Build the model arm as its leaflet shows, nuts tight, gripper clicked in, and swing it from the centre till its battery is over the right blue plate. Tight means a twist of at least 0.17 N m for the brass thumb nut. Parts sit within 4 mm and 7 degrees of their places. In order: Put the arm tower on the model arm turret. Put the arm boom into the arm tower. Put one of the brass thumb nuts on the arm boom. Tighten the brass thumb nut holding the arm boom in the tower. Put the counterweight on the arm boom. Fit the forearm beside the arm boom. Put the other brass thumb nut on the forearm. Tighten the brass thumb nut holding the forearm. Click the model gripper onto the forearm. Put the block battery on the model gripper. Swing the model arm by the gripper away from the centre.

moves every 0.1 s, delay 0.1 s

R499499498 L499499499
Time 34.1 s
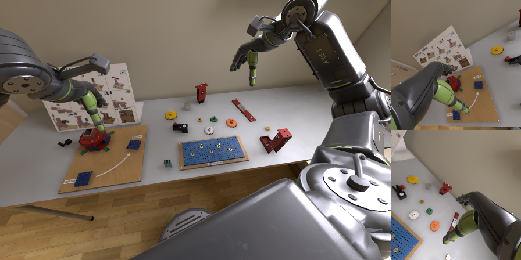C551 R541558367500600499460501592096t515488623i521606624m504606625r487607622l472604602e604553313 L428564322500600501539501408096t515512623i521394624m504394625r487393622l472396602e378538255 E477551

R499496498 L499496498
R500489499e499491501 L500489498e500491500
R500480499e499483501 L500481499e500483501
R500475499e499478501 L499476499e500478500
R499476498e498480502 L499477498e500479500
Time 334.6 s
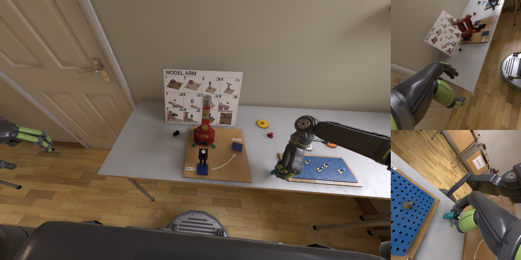C550 R590635307475597504482500402012t515531624i523558626m506559625r490541557l479540552e624557268 L386574294500600500429500430061t515491625i524415625m507416625r490460566l478460559e373545207 E505550

Rr500501499l500501499e500515494
R500500500e500516493
Re499516494
Re498516495
R500498500e498514495
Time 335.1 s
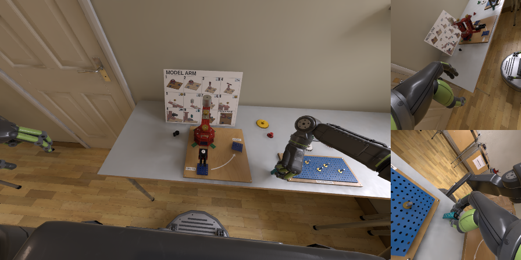C550 R590635307475597504482500402012t515531624i523558626m506559625r490542556l478542551e624566264 L386574294500600500429500430061t515491625i524415625m507416625r490460566l478460559e373545207 E505550

R499484500500501500500e501502497
R496468500500502500500e504490498
R483456500499509501500e505486498
R467452500497518502500
R451463501496526504500
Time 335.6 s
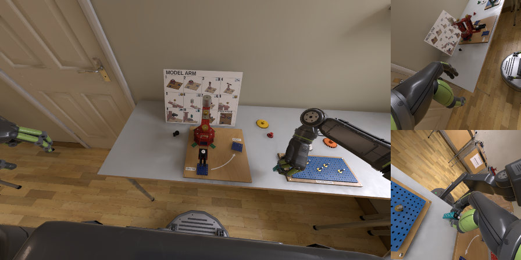C550 R586623307475597505476499403012t515531624i523558626m506559625r490542556l478542551e625565262 L386574294500600500429500430061t515491625i524415625m507416625r490460566l478460559e372545207 E505550

R439477502496532505500
R434487501495535506500
R433490501496537508500
R433491501498537508500
R433491501499537508500
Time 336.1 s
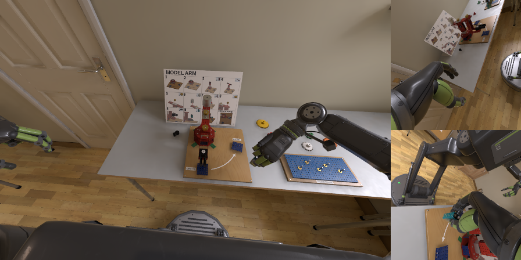C550 R555611308473595514427489433012t515531624i523558626m506559625r490542556l478542551e625566261 L386574294500600500429500430061t515491625i524415625m507416625r490460566l478460559e373545207 E505550

R439492501500533508500
R447493501501528507500
R452493501502525507500
R455493500502524506500
R458494499502522506500
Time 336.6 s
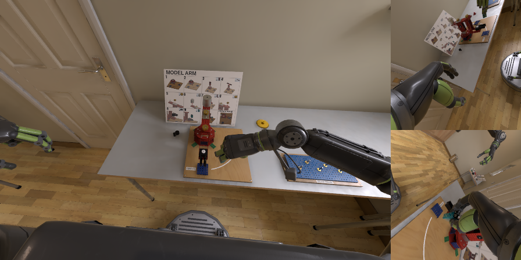C550 R524607310476593529403480484012t515531624i523558626m506559625r490542556l478542551e623570265 L386574294500600500429500430061t515491625i524415625m507416625r490460566l478460559e373545207 E505550

R467497500502517505500
R479504501502511504500
R489507501501506502500
hold
R501500500501501501500
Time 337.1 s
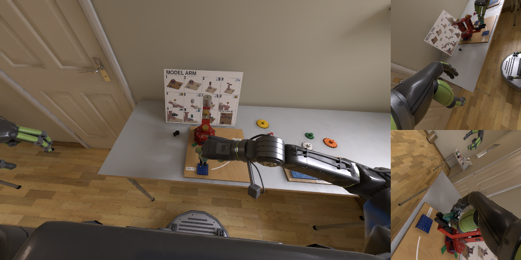C550 R509607310479590537404474509012t515531624i523558626m506559625r490542556l478542551e614580273 L387574294500600500429500430061t515491625i524415625m507416625r490460566l478460559e373545207 E505550

hold
hold
R500500500
R500502499
R500504498501501499500
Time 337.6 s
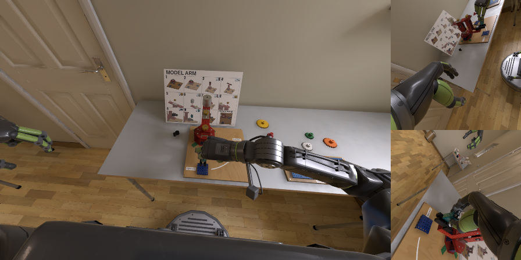C550 R508608311479590538404473510012t515531624i523558626m506559625r490542556l478542551e614581272 L386574294500600500429501430061t515491625i524415625m507416625r490460566l478460559e373545207 E505550

R501505498
R501505499
R501503500
hold
R502500499
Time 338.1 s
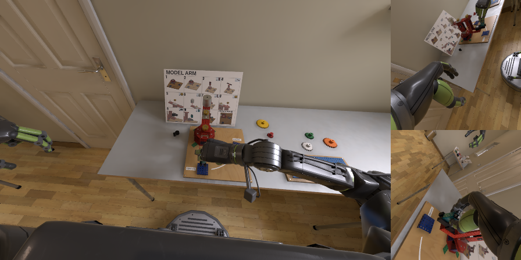C550 R508610310480590539404474511012t515531624i523558626m506559625r490542556l478542551e614582271 L387574294500600500429501430061t515491625i524415625m507416625r490460566l478460559e373545207 E505550

R503500498
R502499498499500499500
R501499500498500497500
R498500502495500494500
R496501503493500491500t504517495i499489496m500494498r500501500
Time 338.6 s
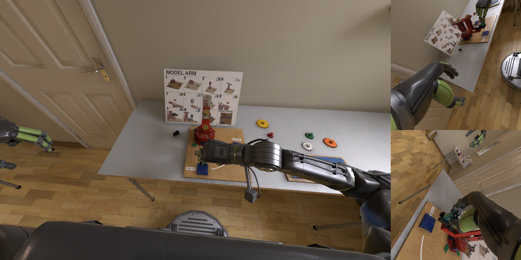C550 R509610309482591538404476511012t515531624i523558626m506559625r490542556l478542551e613582272 L387574294500600500429501430061t515491625i524415625m507416625r490460566l478460559e373545207 E505550

R496502504492500490500
R496502503493500491500
R498501501496500495500
hold
hold
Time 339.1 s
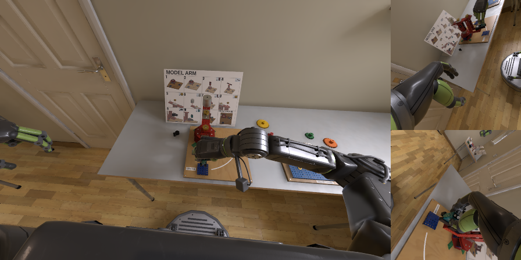C550 R507612311496596527401492513012t515531624i524558626m507560625r490543556l478542550e606580283 L387574294500600500429500430061t515491625i524415625m507416625r490460566l478460559e373545207 E505550

hold
hold
R499503501496500497500
R498507503493500494500
R499505502495500495500
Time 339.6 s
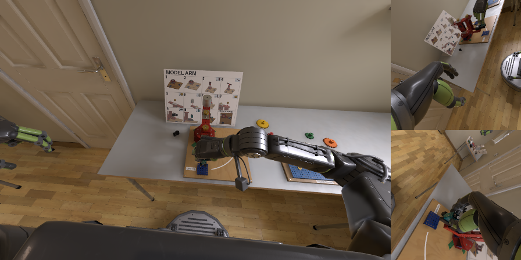C550 R507612311498597525401494513012t515531624i524558626m507560625r490543556l478542550e605580284 L387574294500600500429500430061t515491625i524415625m507416625r490460566l478460559e373545207 E505550

hold
hold
hold
R501499500
Rt502513496i498492497m499495498
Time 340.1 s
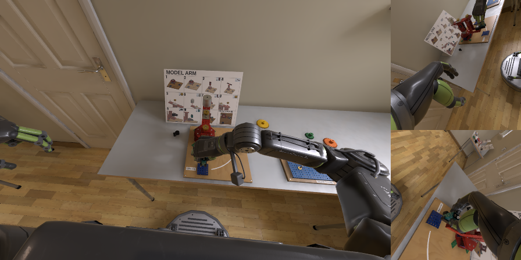C550 R507614311502598520401499513012t515531624i524558626m507559625r490543556l478542550e603579286 L387574294500600500429500430061t515491625i524415625m507416625r490460566l478460559e373545207 E505550

Rt501504499i499497499m500498499
Rt500499500i500501500m500501500
Rt500497500i500503500m500503500
Rt500496500i500505500m500505500
Rt500485500i500518499m500516500r500499502l500498504
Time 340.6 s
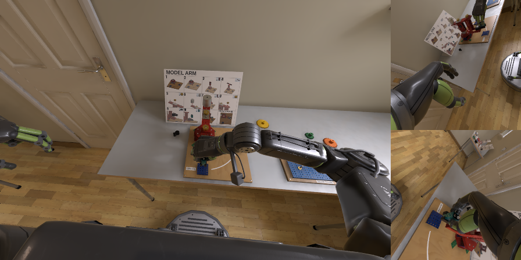C550 R507614311502598520401499513017t515528624i524560626m506562625r490543556l478542550e603579287 L387574294500600500429500430061t515491625i524415625m507416625r490460566l478460559e373545207 E505550

Rt500489500i500515500m500513500r500498506l500499503
Rt500493500m500509500r500499504l501498506
Rt500499500l501499503
Rr500500502l500500502
Rl500500502
Rr500500502
Rr500500502
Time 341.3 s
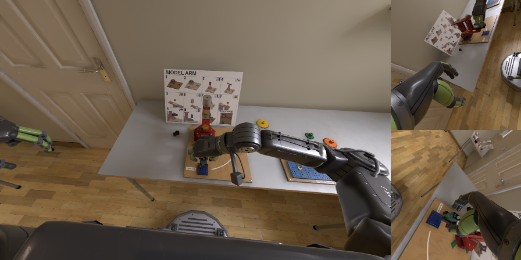C550 R507614311502598520401499513043t515517624i524576626m506576625r490541562l478540557e603579286 L387574294500600500429500430061t515491625i524415625m507416625r490460566l478460559e373545207 E505550

Rr500500502l500500502
Rr500500502
R501501500
R501508500501499500500r500499501
R502514499503497499500r500499501l501500500
R503515499503497499500
R502512499503497499500
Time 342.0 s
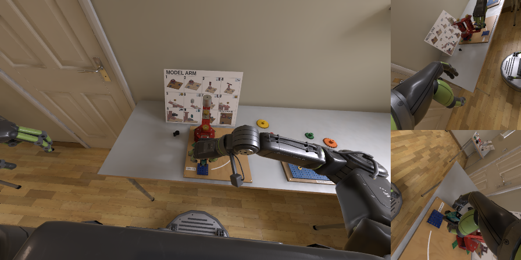C550 R507617311502597522401500511043t515517624i524576626m506576625r490540566l478539559e603581285 L387574294500600500429500430061t515491625i524415625m507416625r490460566l478460559e373545207 E505550

R501508499
hold
R501499500
hold
Rt500505500i500494500m500495500
hold
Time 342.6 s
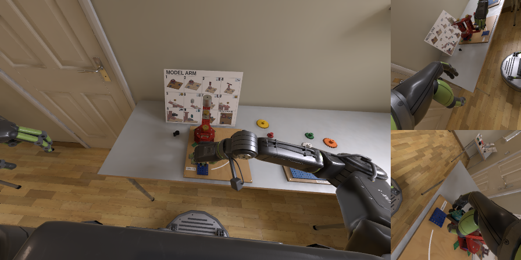C550 R507621311503597525400500508043t515517624i524576626m506576625r490540566l479539559e603582284 L387574294500600500429500430061t515491625i524415625m507416625r490460566l478460559e373545207 E505550

Rt500505500i500494500m500495500
Rt500505500i500493500m500495500
Rt500504500i500494500m500495500
Rt500504500i499493500m500495500
Rt500505500i499499499m500495500
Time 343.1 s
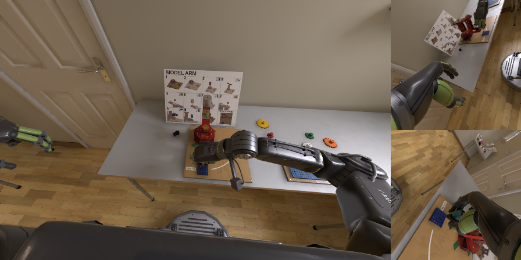C550 R507621311503597525400500508027t515525625i524566626m506568625r490540566l479539559e603582284 L387574294500600500429500430061t515491625i524415625m507416625r490460566l478460559e373545207 E505550

Rt500505500m500495500
Rt500503499i500496499m500499499
R501500500t500506498i500493499m500498498r500500499l500500499
Rt501509497i499492499m500496498r500500497l500500497
Rt500508498i499494499m500497499
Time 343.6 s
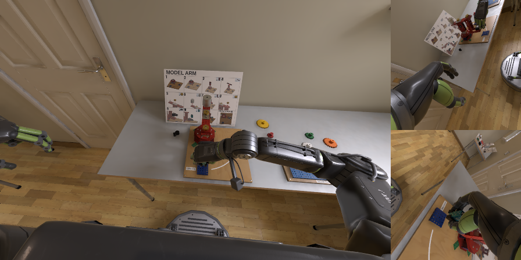C550 R507621311502597525400500508023t515526625i524564626m507565625r490540566l479539559e603582284 L387574294500600500429500430061t515491625i524415625m507416625r490460566l478460559e373545207 E505550

Ri499495499r500500497l501500497
Rr500500497
Rl500500498
Rr500500497l500500498
hold
Rr500501498l500501498
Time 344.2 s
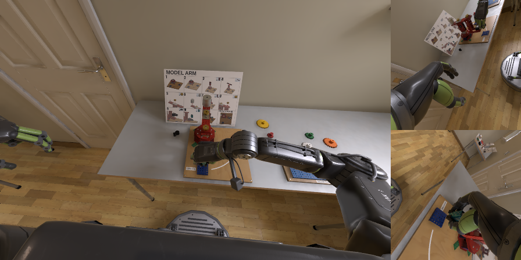C550 R507621311502597525400500509023t515526624i524564626m507565625r490540560l479540554e603582284 L387574294500600500429500430061t515491625i524415625m507416625r490460566l478460559e373545207 E505550

R504499500500498500500
R507498500500496500500
R511499499500494500500t501508498r499501499l500501499
R514500499500492500500
R518500500500489500500
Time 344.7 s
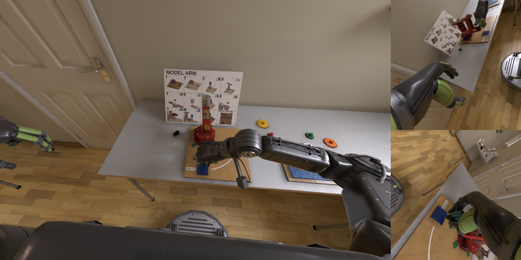C550 R510621311501597525400500502023t515526624i524564626m507565625r490541558l478541552e606580283 L387574294500600500429501430061t515491625i524415625m507416625r490460566l478460559e373545207 E505550

R522499501500487500500
R527499503500484500500
R531500506500481500500
R535500510500478499500
R538500514500475499500
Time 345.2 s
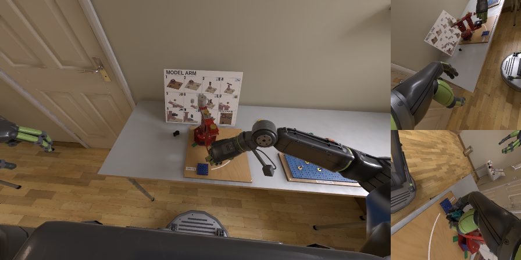C550 R524621313493597524404500472023t515526624i524564626m507565625r490542558l478541552e614574277 L387574294500600500429501430061t515491625i524415625m507416625r490460566l478460559e373545207 E505550

R538500518500473500500t501509498i499494498m499497499r500501499
R537500522500473500500t501510498m499496499
R533500526500473500500t501511498r500501499l500500499
R530499528500474499500r500501499
R525499528500476499500
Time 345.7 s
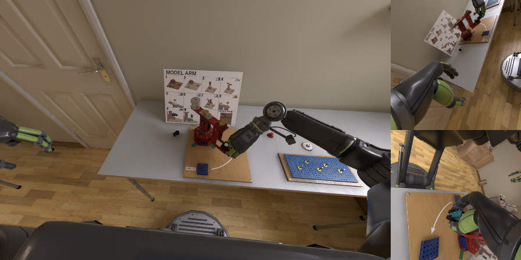C550 R542621324481597517429499430022t515527624i524564626m506565625r490543557l478541551e614571278 L386574294500600500429501430061t515491625i524415625m507416625r490460566l478460559e373545207 E505550

R520500527500479499500i499493498
R516500524501482499500
R512500520501485499500
R509500517501488499500
R506500513500491499500
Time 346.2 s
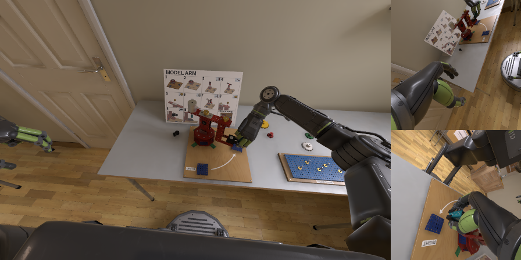C550 R551620337476597510457499410022t515527624i524564626m506565625r490543556l478541551e604570290 L386574294500600500429500430061t515491625i524415625m507416625r490460566l478460559e373545207 E505550

R504499509500494499500
R503499506501495499500
hold
R501499501t501509498i499494499
R500499500500500500500t501507499i500495499m500497499
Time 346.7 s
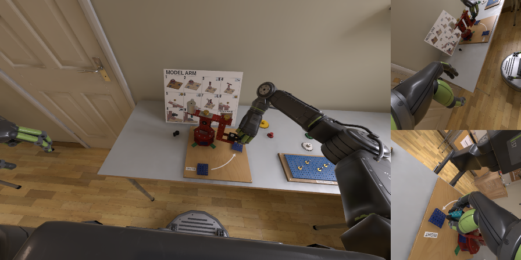C550 R553620340476597508466499406022t515527624i524564626m506565625r490543556l478541551e598568294 L386574294500600500429500430061t515491625i524415625m507416625r490460566l478460559e373545207 E505550

hold
Rt500505499i500496499m500498499
Rt500502500i499499500m500499500
Rt500499500i499501500m500501500
Rt500497500i499503500m500503500
Rt500495500i500505500m500505500
R501500499t500490499i500513499m500511500r500498503l500500503
Rt500494499i500510499m500509500r500499503l500499503
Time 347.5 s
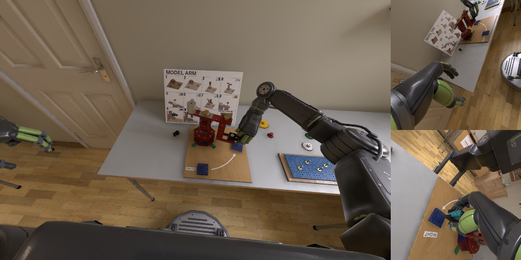C550 R553620341476597508466499406031t515522625i524568626m506569625r490543556l478541551e598568295 L386574294500600500429500430061t515491625i524415625m507416625r490460566l478460559e373545207 E505550

Rr500498507l501498506
Ri500501500r500500504l501499503
Rr500500504l500500503
Rr500500502l500500502
Rr500500502
hold
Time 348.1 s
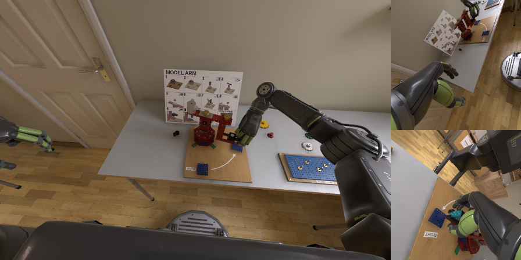C550 R553620340476597508466499406044t515517624i524577625m506577625r490541565l478540558e598569295 L386574294500600500429500430061t515491625i524415625m507416625r490460566l478460559e373545207 E505550

Rr500499501l501500501
Rr500499501
R501497499e501495501
R501484499r500500501
R503469498500502500500
R510463492499513498500
R519463486498526497500
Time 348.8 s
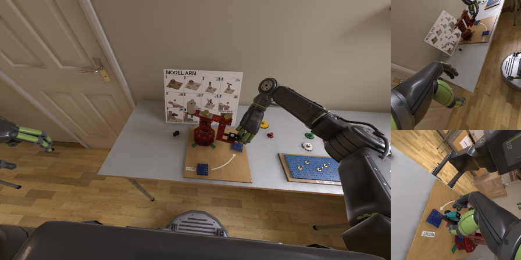C551 R553614340476597508465499406044t515517624i524577625m506577625r490540566l479540559e600565294 L386574293500600500429500430061t515491625i524415625m507416625r490460566l478460559e373545207 E505550

R525466482498534496500e540485465
R528469480497539496500
R528471479495540497500
R528472479494540498500
R528472480494540498500
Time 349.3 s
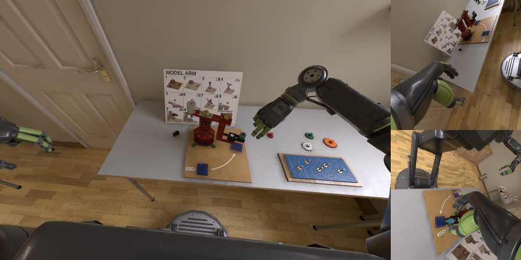C550 R566596332492599514416500446044t515517624i524577625m506577625r490540566l479540559e619558276 L386574294500600500429500430061t515491625i524415625m507416625r490460566l478460559e372545207 E505550

R528472481494541499500
R529472481494541500500
R529472481494539501500
R525475483494535501500
R521480487495529501500
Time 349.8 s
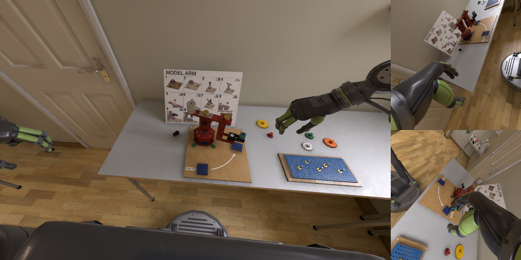C550 R582581321501600505402500518044t515517624i524577625m506577625r490540566l479540559e631550250 L386574294500600500429501430061t515491625i524415625m507416625r490460566l478460559e372545207 E505550

R514486492497520501500
R509491495498512501500
R504496498499505501500
hold
hold
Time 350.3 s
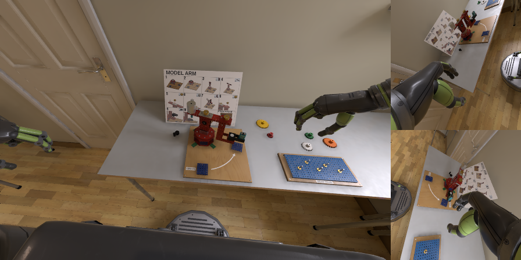C550 R589574316500600499414500550044t515517624i524577625m506577625r490540566l479540559e633548240 L386574294500600500429500430061t515491625i524415625m507416625r490460566l478460559e372545208 E505550

hold
R501500500
hold
hold
hold
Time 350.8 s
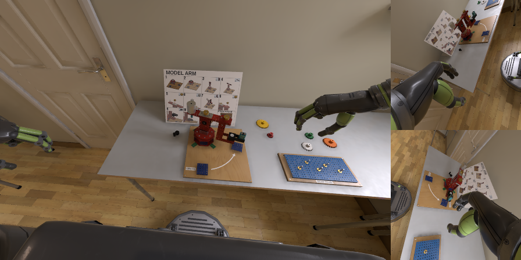C550 R589574316500600499413500550044t515517624i524577625m506577625r490540566l479540559e633548240 L386574294500600500429500430061t515491625i524415625m507416625r490460566l478460559e372545207 E505550

hold
hold
hold
hold
hold
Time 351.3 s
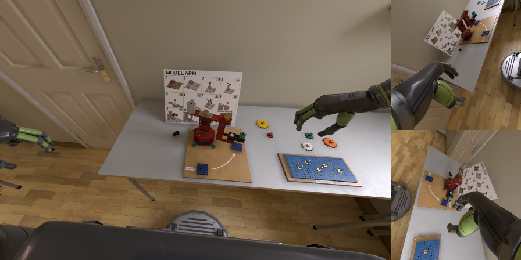C550 R589574316500600499413500550044t515517624i524577625m506577625r490540566l479540559e633548240 L386574294500600500429500430061t515491625i524415625m507416625r490460566l478460559e372545207 E505550

done
